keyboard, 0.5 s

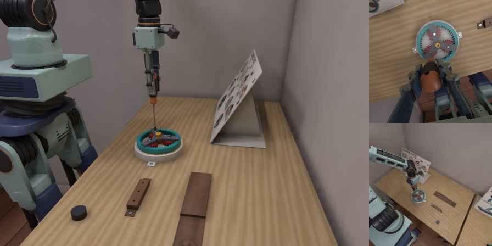R -102 250 830, 0 100 0, -23 0 -97, 31. Base. Camera 466, 0 42 91, 100 1 0

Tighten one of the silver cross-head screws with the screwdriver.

> d1 r3 w3 q47 x11
